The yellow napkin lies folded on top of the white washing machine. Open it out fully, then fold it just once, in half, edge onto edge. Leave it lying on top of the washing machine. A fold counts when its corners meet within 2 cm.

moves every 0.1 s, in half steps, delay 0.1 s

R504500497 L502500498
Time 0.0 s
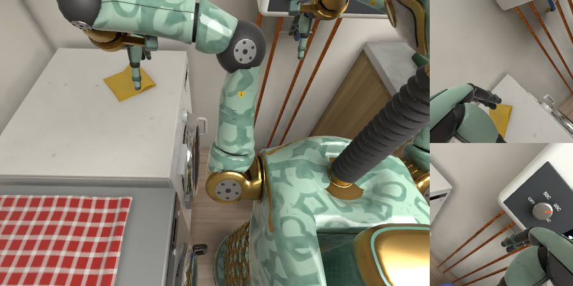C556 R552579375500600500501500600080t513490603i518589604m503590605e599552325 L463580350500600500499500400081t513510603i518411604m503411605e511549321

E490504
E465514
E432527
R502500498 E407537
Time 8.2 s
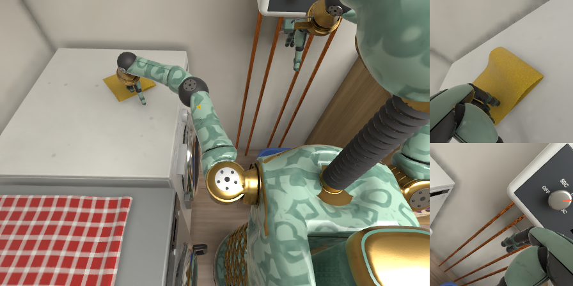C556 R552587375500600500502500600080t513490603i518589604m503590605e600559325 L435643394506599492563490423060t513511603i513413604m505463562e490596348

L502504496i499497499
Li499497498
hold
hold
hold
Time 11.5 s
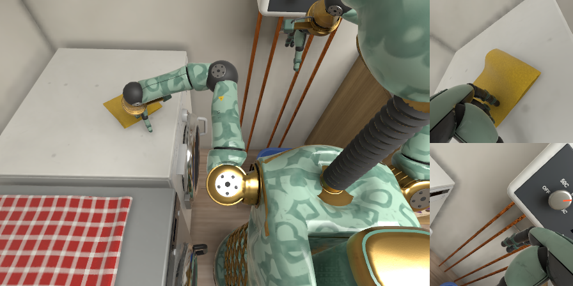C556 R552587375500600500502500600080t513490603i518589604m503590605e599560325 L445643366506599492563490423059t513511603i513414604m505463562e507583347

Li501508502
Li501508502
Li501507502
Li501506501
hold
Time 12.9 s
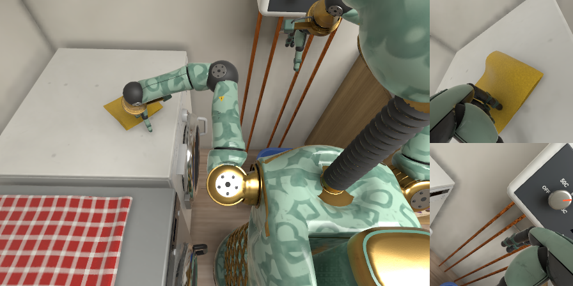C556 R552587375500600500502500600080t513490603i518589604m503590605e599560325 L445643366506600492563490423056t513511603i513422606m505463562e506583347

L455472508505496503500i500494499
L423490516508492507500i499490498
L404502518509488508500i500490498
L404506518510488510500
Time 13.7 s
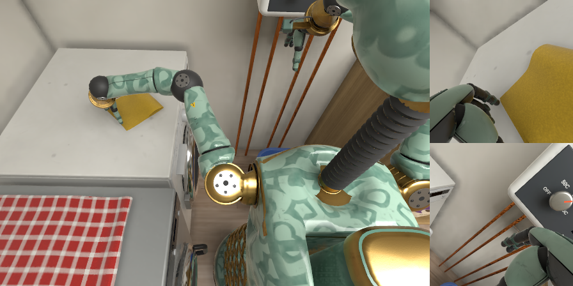C556 R552587375500600500502500600080t513490603i518589604m503590605e600559325 L420640371500600499570500429061t513510603i513411604m505463562e488587345

hold
L500502500
L495512507501498502500
L491522515501496502500
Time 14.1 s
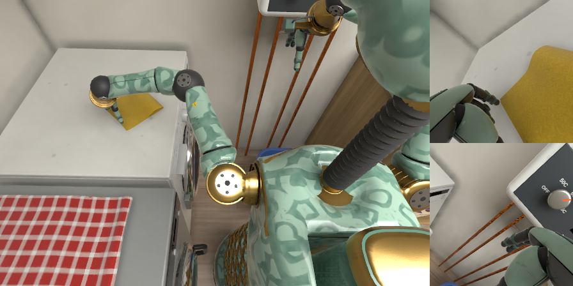C556 R552587375500600500502500600080t513490603i518589604m503590605e600560325 L420640372500600500570500429061t513510603i513411604m505463562e488588345

L496524511503496500500
L500520503
L503510497
hold
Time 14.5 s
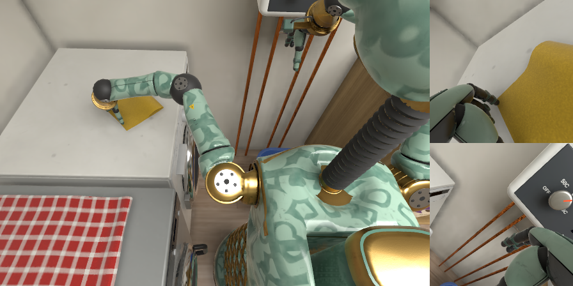C556 R552587375500600500502500600080t513490603i518589604m503590605e600559325 L419644374499600501572501430062t513511603i513411604m505463562e487591345

hold
hold
hold
hold
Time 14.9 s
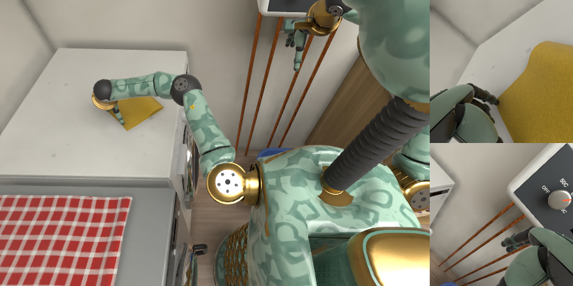C556 R552587375500600500502500600080t513490603i518589604m503590605e599560325 L419644374500600501572501430062t513511603i513411604m505463562e486591345

hold
hold
Lt501498500
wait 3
Lt500498500
Lt501497500
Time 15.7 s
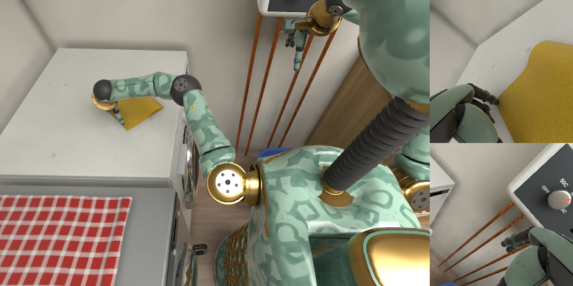C556 R552587375500600500502500600080t513490603i518589604m503590605e599560325 L419645374500600501572501430061t513510602i513411604m505463562e486591345

Lt501496501
Lt501495501
Lt501494502
hold
Lt500495501
Lt500496501
hold
Lt500498500
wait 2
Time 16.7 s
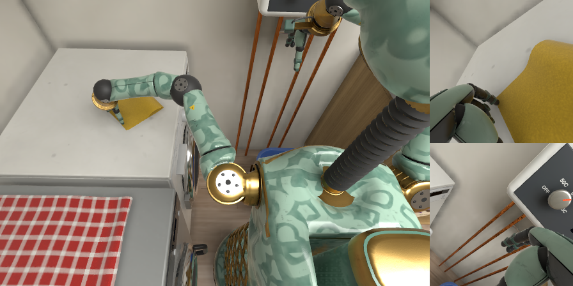C556 R552587375500600500502500600080t513490603i518589604m503590605e599560325 L419645374500600501572500430058t513507603i513411604m505463562e486591345

hold
hold
hold
hold
hold
hold
hold
Lt501498500
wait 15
L511504494501514502500
L518504488501528502500
L522504482501534502500
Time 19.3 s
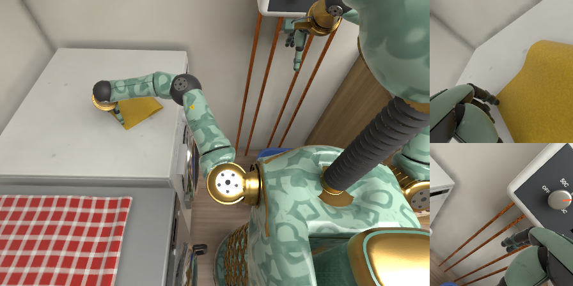C556 R552587375500600499502501600080t513490603i518589604m503590605e599560325 L421645373500600501564501424056t514505603i513411603m505463562e486590344

L522504480501536502500
L522504480501536502500t499501500
L522504482501536502500
L523504484501536502500
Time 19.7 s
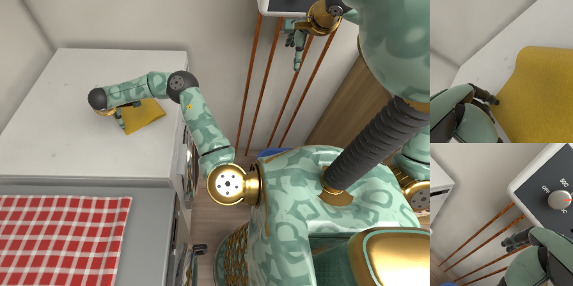C556 R552587375500600500502500600080t513490603i518589604m503590605e599560325 L425645370499600501542501409056t514505603i513411604m505463562e484586342

L523504481500534500500
L523504481502534499500
L523504484502536499500
L523504484500536500500
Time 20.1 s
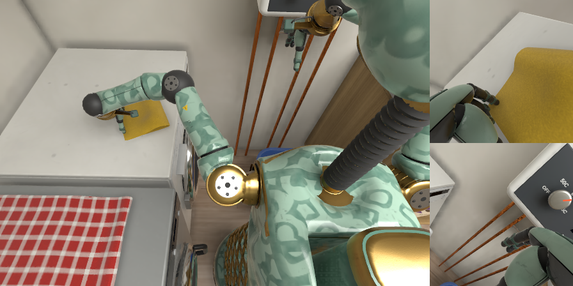C556 R552587375500600500502500600080t513490603i518589604m503590605e599560325 L430645367500600501518501402056t513505603i513411604m505463562e482585340

L526504484501534502500i500501500
L537504485503524500500
L550504485502514499500
L561504487502508499500t503500500
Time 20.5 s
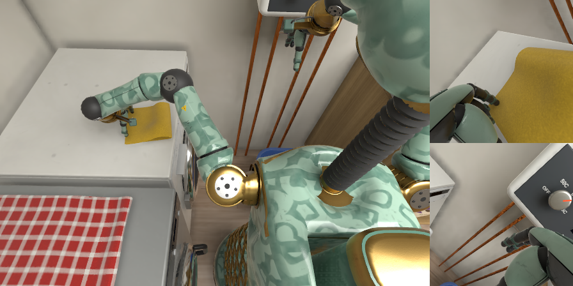C556 R552587375500600500502500600080t513490603i518589604m503590605e599560325 L437645364499600501500501400056t511506602i513412603m505463562e484582340

L568504489
L571504492t504500501
L571504492t504500501
L569504490t505499501
